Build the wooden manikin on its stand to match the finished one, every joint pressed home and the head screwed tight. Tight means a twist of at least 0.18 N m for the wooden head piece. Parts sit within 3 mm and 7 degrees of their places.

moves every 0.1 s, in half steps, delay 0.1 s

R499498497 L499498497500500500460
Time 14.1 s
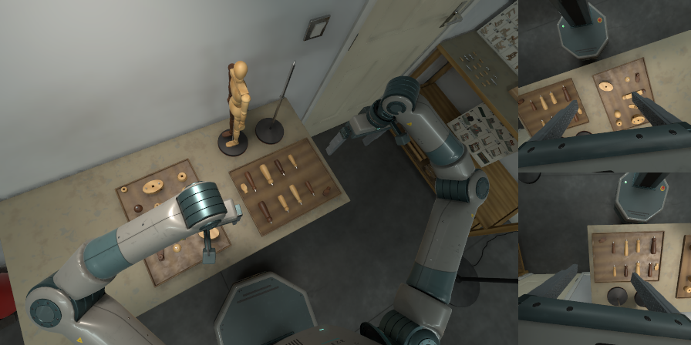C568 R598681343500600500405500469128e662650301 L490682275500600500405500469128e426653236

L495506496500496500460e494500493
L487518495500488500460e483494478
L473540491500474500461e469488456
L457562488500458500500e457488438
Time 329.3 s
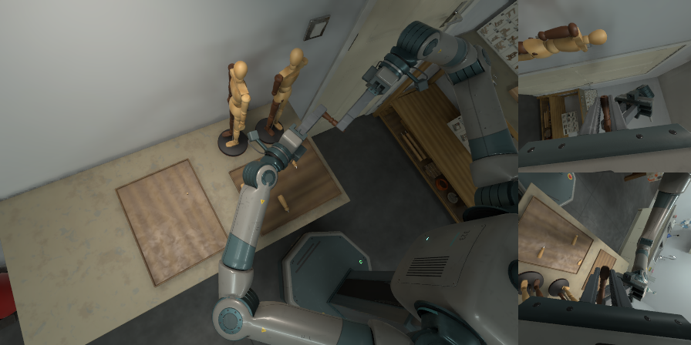C568 R577651342451569447460428444022e686638398 L565649355565496576501400494018e512679224

hold
hold
R500498500500502500509
hold
R500498500500500500509
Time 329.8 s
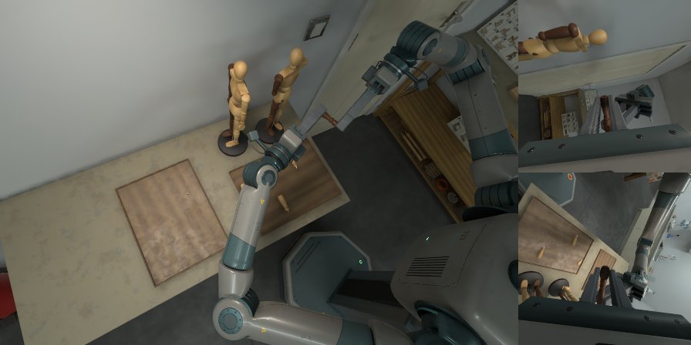C568 R577651342451569446460428444023e686638398 L565649355565496576501400494018e512679224

R501498498500500500509
R501498498502500501509
R502500496
hold
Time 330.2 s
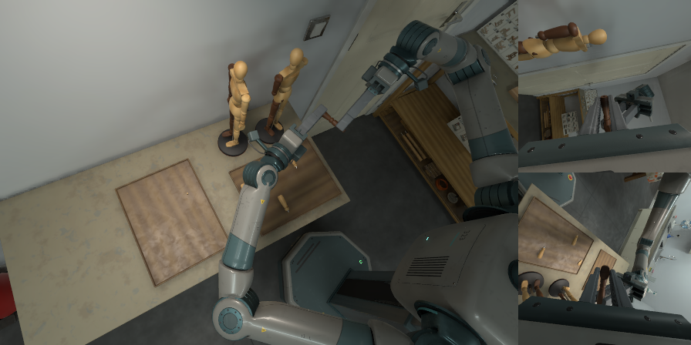C568 R577651342452569447460428443023e686638398 L565649355565496576501400494018e512679224

R504498495
hold
hold
hold
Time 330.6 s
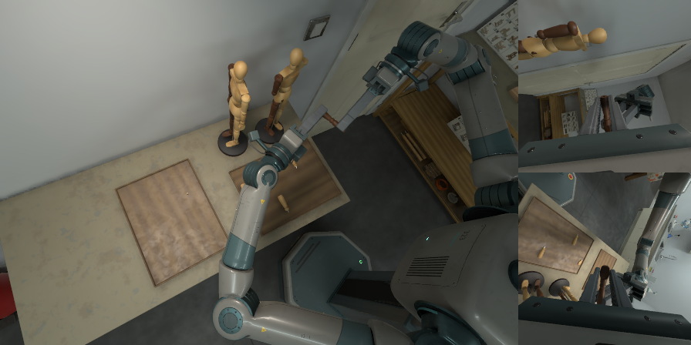C568 R578651342451569447460428443023e686638398 L566649355566496575501400494018e512679224

R502498496500500500515
R501498498500500500514
hold
R501498498
hold
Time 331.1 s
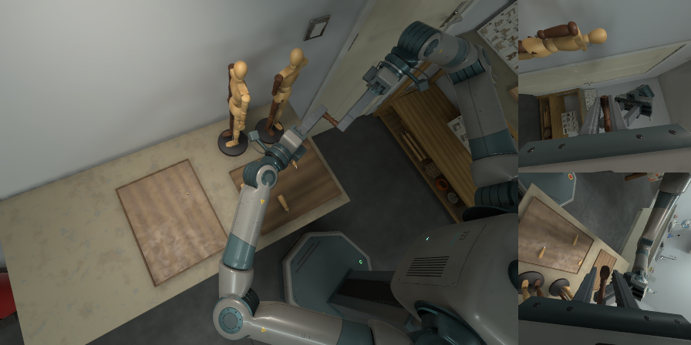C568 R578651342451569447460428443037e686638398 L566649355566496575501400494018e512679224

L502498496
R504494500 L502500496
R510486507 L499504493
R518476514 L494510489502498501500
R524466521 L484520482505496509500
R529460523 L472532479508492517500
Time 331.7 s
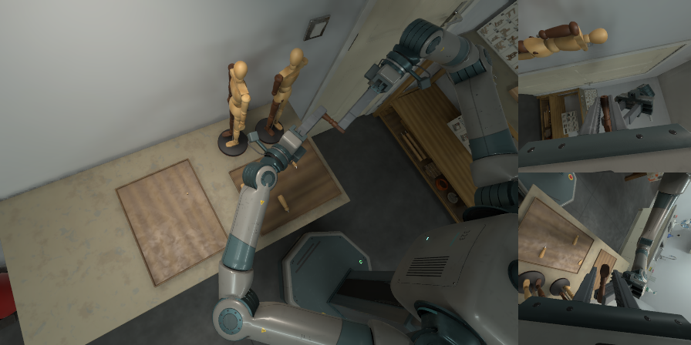C568 R579650344451569447460428443037e687637398 L565650354565496576501400494018e512680223

R527460523 L458548476515486532500
R523466518 L448560478522480546500
R515478511 L443566485527476559500
L442568493529474565500
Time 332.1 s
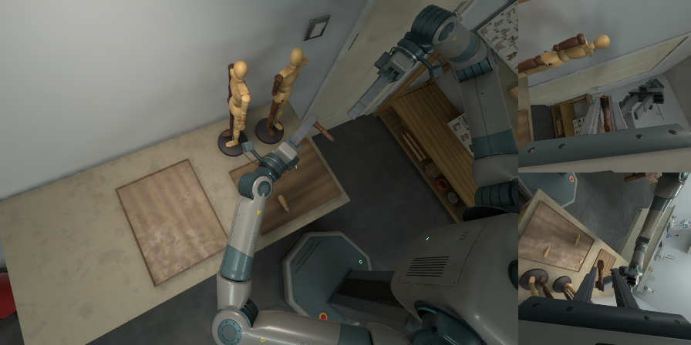C568 R583644348451569447460428444037e690635398 L559657351560500580517402487018e511682216

L445562503530474567500
R501498498 L449558513530474567500
L453554523529474569500
L457548534527474568500
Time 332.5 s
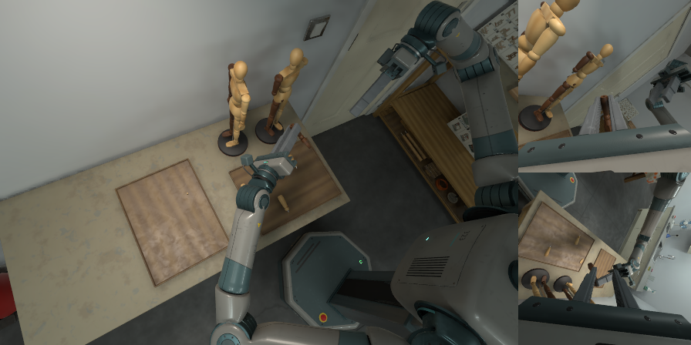C568 R584642349451569447460428443037e691635398 L549669351546506589555420477018e511684209

L463542541525476565500
L470536544522478560500e507514525
L476534551521478559500e531568544
L476536566520476561500e558614564
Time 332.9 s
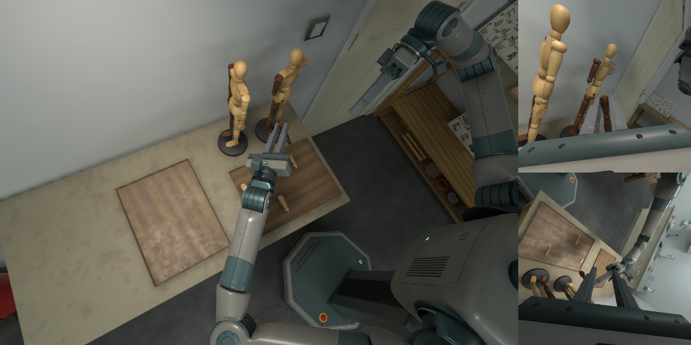C568 R584642349451569447460428443037e691635398 L542677358530508595584450477018e511683210

L473538584520472561500e570618582
L475536596518472555500e573600594
L484530600514478545500e565572597
L494520591507484529500e552542592
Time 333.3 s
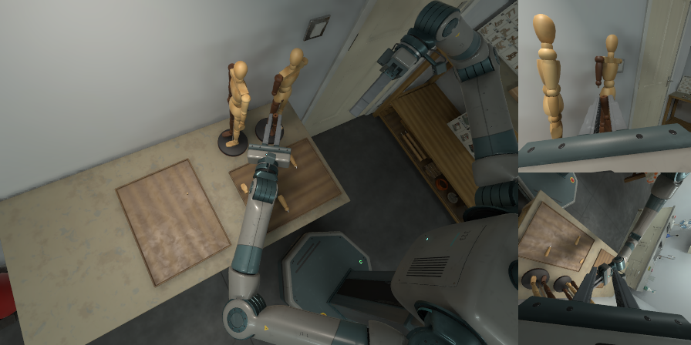C568 R584642349451569447460428443037e691635398 L538683371515505599598484486018e520699222

L502510577505490515500
L503502560
L504498543501498503500
L500498526
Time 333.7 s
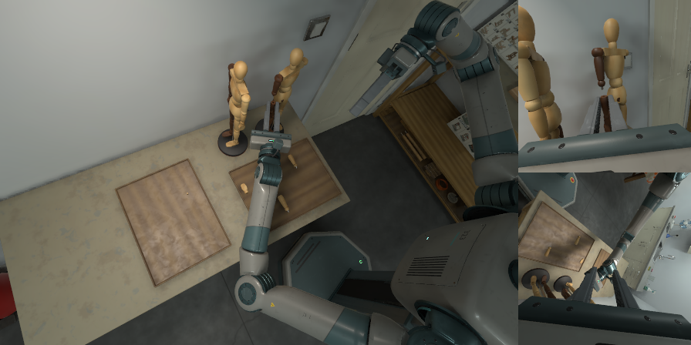C568 R584643349451569447460428443037e691635398 L537686385508503600600497493018e527705235

L499498513
hold
hold
hold
